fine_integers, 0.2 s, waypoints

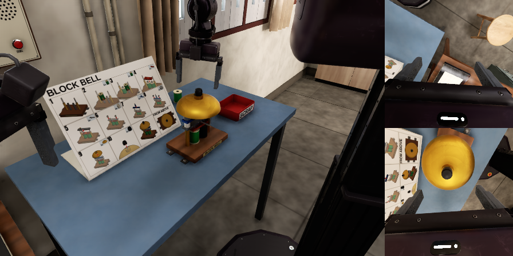R 377 -116 1079, 4 7 -100, -100 2 -4, 110. L 450 441 1157, 0 0 -100, 0 100 0, 110. Base. Camera 180 572 1382, 25 -79 -56, -96 -29 0
37651,-11639,107895,-21470,21837,391,11000,45038,44106,115748,2,-31392,31,11000,0,0,0

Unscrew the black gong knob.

37975,-14050,109495,-20852,23523,21,11000,45002,44119,115743,3,-31404,15,11000,-3,18,2
